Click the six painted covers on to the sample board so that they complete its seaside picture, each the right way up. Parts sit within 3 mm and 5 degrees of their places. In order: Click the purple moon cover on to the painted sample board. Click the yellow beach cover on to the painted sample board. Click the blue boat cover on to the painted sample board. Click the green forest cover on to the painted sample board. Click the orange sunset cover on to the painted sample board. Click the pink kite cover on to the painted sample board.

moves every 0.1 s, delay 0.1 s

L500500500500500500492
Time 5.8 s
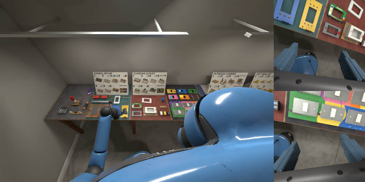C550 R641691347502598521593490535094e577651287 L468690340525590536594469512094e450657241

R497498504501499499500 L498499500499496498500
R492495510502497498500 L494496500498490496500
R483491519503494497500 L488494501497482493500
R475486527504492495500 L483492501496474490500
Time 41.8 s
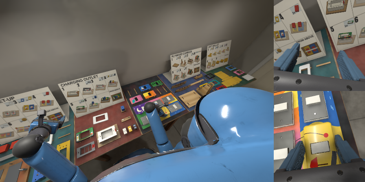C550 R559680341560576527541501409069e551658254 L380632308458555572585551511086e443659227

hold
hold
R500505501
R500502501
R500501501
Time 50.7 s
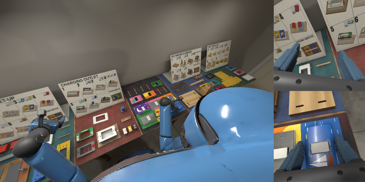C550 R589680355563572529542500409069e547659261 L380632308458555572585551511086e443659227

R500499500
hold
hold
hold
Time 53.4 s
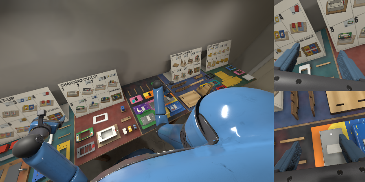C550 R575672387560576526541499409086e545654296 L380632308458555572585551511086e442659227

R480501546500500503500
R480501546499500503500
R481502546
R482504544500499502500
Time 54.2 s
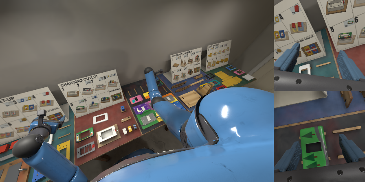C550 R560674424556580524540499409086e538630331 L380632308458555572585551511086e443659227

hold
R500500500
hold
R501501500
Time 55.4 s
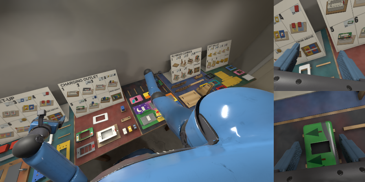C550 R559682429555580524541500409086e538625336 L380632308458555572585551511086e442659227

hold
hold
hold
hold
hold
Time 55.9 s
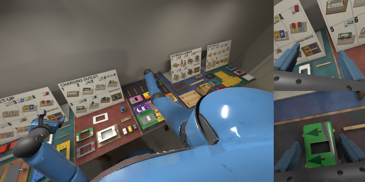C550 R559682428554580525542500409086e538626335 L380632308458555572585551511086e442659227

hold
hold
hold
hold
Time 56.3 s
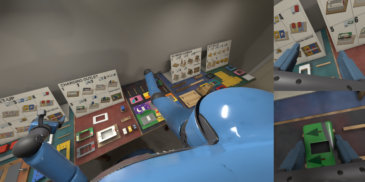C550 R559682428554580525542500409069e538626335 L380632308458555572585551511086e442659227

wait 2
R500498500 L500498500
R500493500e500493500 L500493500e500493500
R500486500e500485500 L500486500e501485499
R500479500e500480500 L500480499e500480500
R500474499e500480499 L500475499e497479503
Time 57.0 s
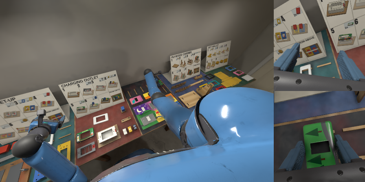C550 R559682428554580525542500409069e538626335 L380632308458555572585551511086e442659227

R500474499e500480499 L500475499e497479503
R500477500e500480500 L500477500e499479502
R500479500e500480500 L500479500e500480500
R500480500e500480500 L500479500e500480500
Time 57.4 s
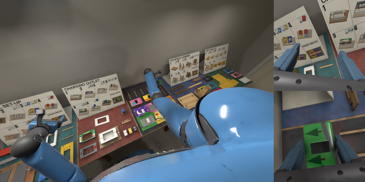C550 R559680428554580525542500409069e538626335 L380631308458555572585551511086e441658228

R500481500e500480500 L500480500e501480499
R500480500e500479500 L500480500e501480499
R500479500e500479500 L500479500e501479500
R500479500e500479500 L500479499e501479500
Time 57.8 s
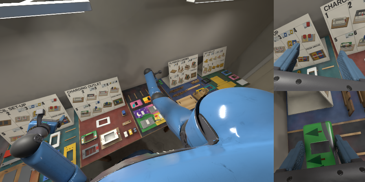C550 R559680428554580525542500409069e538626335 L380631308458555572585551511086e441658228

R500481500e500479500 L500481499e502480498
R500486499e500479500 L500486500e505480495
R501492499e500487500 L500493500e504488496
hold
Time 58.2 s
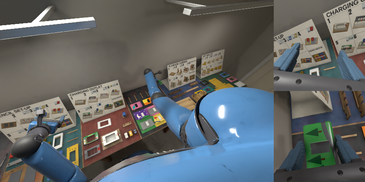C550 R559682428554580525542500409069e538626335 L380632308458555572585551511086e442659227

R500500500
hold
hold
R497500492
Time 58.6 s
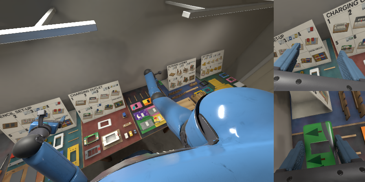C550 R559682428554580525542500409069e538626335 L380632308458555572585551511086e443659227

R495502483
R492506472
R489508463
R487510456
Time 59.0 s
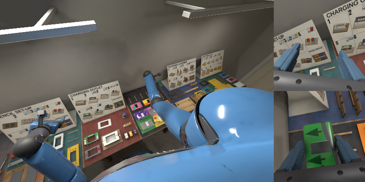C550 R557684421554580525542500409069e537633328 L380632308458555572585551511086e442659227

R485510453
R485511451
R485511451500501500500
R486511452
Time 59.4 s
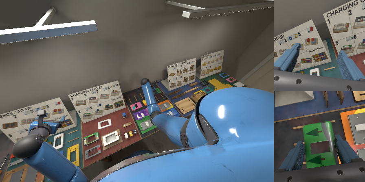C550 R551688401554580525542501409069e537647309 L380632308458555572585551511086e442659227

R485511452 L501499500
R485511452
R485511452
R485511451
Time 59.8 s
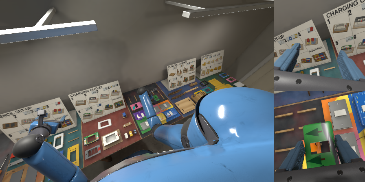C550 R544693380554580525541501409069e538655290 L380632308458555572585551511086e442659227

R485511451
R485512452
R486513452
R486513453
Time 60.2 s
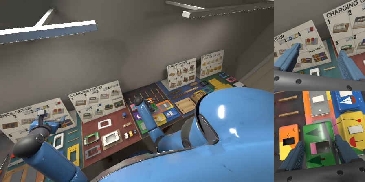C550 R538698359554580525541501409069e543659274 L380632308458555572585551511086e442659227

R485513453
R485513455
R487513458
R490511467
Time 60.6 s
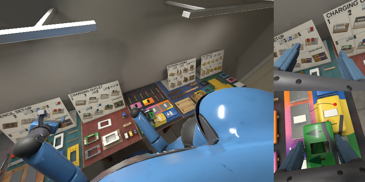C550 R531703339554580526541501409069e550659262 L380632308458555572585551511086e442659227

R493508477
R496504488
R498501496
hold
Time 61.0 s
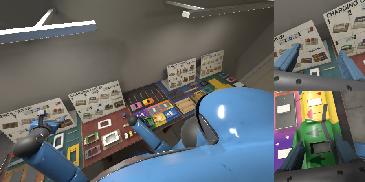C550 R528706328554580525541501409069e554659258 L380632308458555572585551511086e442659227

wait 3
R500500500
hold
hold
R501506500
R501511499
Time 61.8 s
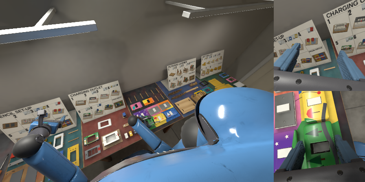C550 R528707328554580525541501409069e554659258 L380632308458555572585551511086e442659227

R501511499
R500508500
R501508500
R500507500500499500500
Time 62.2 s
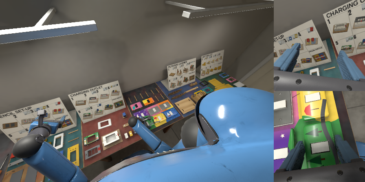C550 R528711328554580525541500409069e554659258 L380632308458555572585551511086e442659227

R500507500
hold
R500508500
hold
R500507500
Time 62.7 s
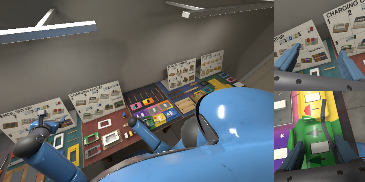C550 R528711328555579525541500409069e554659259 L380632308458555572585551511086e442659227

R500505500
R500503500
R500501500
R500500500
R500499500
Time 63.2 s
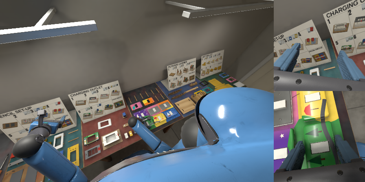C550 R528711328555580525541500409069e554659258 L380632308458555572585551511086e442659227

hold
hold
R500500500
R500502500500499500517
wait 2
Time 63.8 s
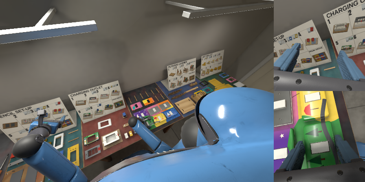C550 R529711328555580525541500409069e554659258 L380632308458555572585551511086e442659227

hold
hold
R500500500500500500500
R500498500
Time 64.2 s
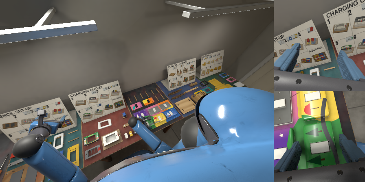C550 R529712327555580525542500409086e554659258 L380632308458555572585551511086e442659227

R500490502
R501481507
R503480522
R504484538499500501500
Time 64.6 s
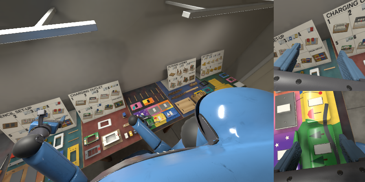C550 R529706330554580525542500409086e554659259 L380632308458555572585551511086e442659227

R505491548
R506497553500500501500
R507500554500500501500
R507500554500500501500
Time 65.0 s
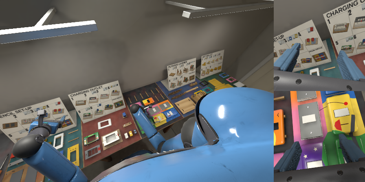C550 R531703351553581524541500409086e545659268 L380632308458555572585551511086e443659227

R506500555500500501500
R506501555500500501500
R506503553500500501500
R505505549
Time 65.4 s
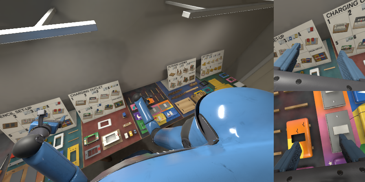C550 R534704375552582523541500409086e537656287 L380632308458555572585551511086e442659227

R504505538500499501500
R503505527
R501503513
hold
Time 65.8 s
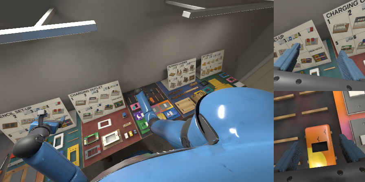C550 R536706390551583523541499409086e534650301 L380632308458555572585551511086e442659227

hold
R500500500
R500502500
R500509500
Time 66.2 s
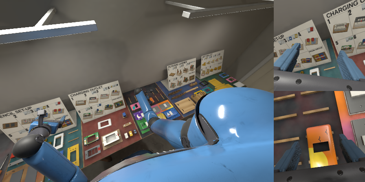C550 R536706391551583523541500409086e533650302 L380632308458555572585551511086e442659227

R500516500
R500516500
R500513500
R500507499
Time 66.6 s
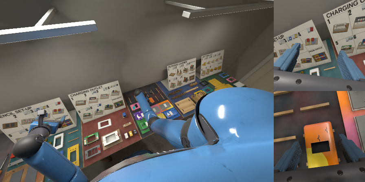C550 R536712391551583523541500409086e533650303 L380632308458555572585551511086e442659227

R500502500500500501500
hold
R500499500500500500470
hold
hold
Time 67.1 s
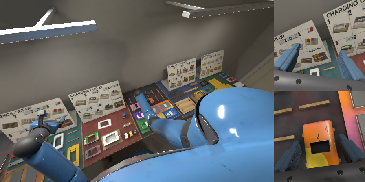C550 R536713391551583523541500409086e533649303 L380632308458555572585551511086e442659227

hold
hold
hold
hold
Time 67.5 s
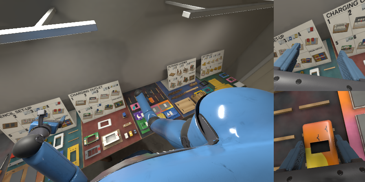C550 R536713391551583523541500409069e533649303 L380632308458555572585551511086e442659227

hold
R501491500501501501500
R502482499501504502500
R505478497502514505500
R509479495503525509500
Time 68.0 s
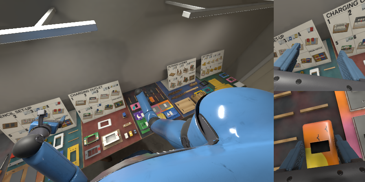C550 R537708390550584521536502407069e534650302 L380632308458555572585551511086e442659227

R511484493504532512500
R513490493504535512500 L500500500
R514494493503536511500
R514496493503537510500
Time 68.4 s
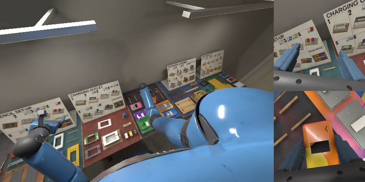C550 R542702387541591504487510401069e536648306 L380632308458555572585551511086e442659227

R514499492503537509500
R514500492502537509500
R514500493501537508500
R514500493500537507500
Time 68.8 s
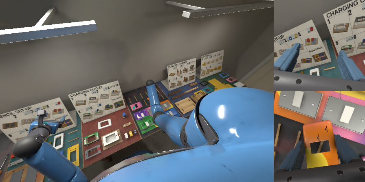C550 R548702384525596488434508425069e541647311 L380632308458555572585551511086e442659227

R515500493499537507500
R514500494498537507500
R514499494497538506500
R514499493496538505500
